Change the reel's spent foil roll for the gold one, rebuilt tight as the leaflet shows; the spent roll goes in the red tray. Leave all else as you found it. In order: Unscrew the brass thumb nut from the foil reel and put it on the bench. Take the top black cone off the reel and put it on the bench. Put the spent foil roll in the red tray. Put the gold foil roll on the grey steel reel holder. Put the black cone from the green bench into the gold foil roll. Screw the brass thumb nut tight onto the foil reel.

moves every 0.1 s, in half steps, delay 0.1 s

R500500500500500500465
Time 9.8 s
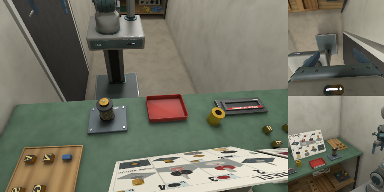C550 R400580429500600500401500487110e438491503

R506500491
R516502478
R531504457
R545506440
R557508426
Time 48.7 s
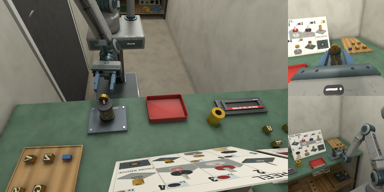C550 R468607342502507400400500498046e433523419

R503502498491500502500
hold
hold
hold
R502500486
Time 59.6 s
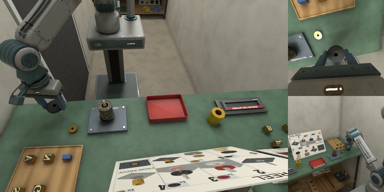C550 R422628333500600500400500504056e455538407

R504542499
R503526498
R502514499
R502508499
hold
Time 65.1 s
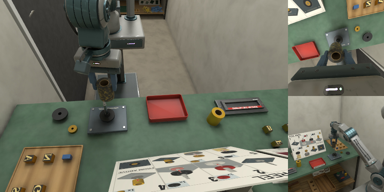C550 R477591333500600500400500504048e478526421

R607500523
R608500525
R608502525
R609502524
R609502524
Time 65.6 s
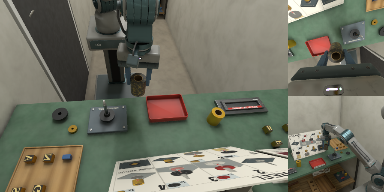C550 R504591339500600500400500504048e489527426

R607504523
R598516522
R584536520e542530506
R559560513e538530504
R536580508
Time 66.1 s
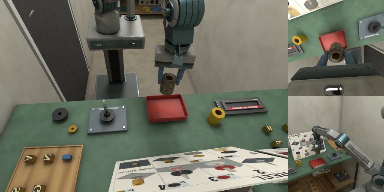C550 R526596344500600500400500504048e498532427

R514580505
R502566503
R498544501
R500528500
R499514498
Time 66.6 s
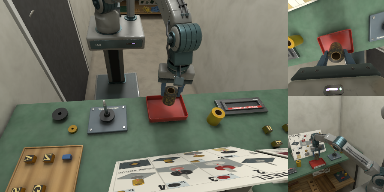C550 R529613345500600500400500504048e503538427

R498506501
hold
hold
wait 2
R500516500
R500536500
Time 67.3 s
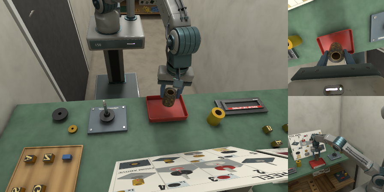C550 R529614345500600500400500504048e503538427

R499554498
R497558500
R497548500
R500530500
R500516500
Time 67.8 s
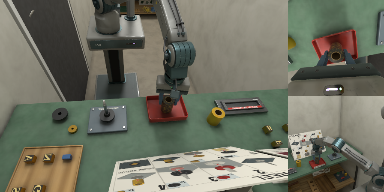C550 R529626345500600500400500504048e504542425

R498508501
hold
R498502501
R500502500
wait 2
R500502500500500500523
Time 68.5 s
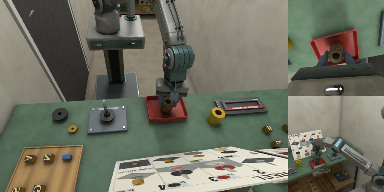C550 R529628345500600500400500504048e504543425

hold
hold
hold
R500490500
R500476500
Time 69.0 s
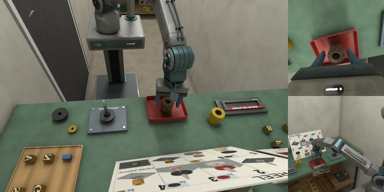C550 R529628345500600500400500504071e504543425

R500452500
R502430499
R510426497497496500504
R522440496494492499500e505486514
R538464497489484498500
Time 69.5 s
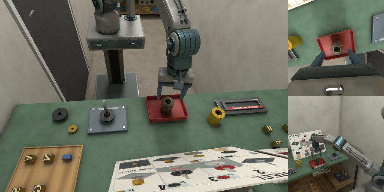C550 R530615345501600498400501502075e503538427

R549480496484476495500
R555490494480472493500
R560494491477472492500
R567498490478472494500
R567498493478472494500
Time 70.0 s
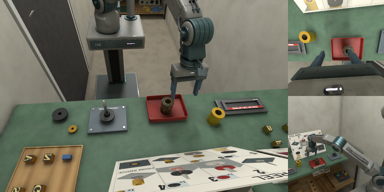C550 R544610343507598483402504481075e506536432

R564498493478470494500
R564498493477470492500
R567498493477472492500
R567498493477472492500
R561496492481474494500
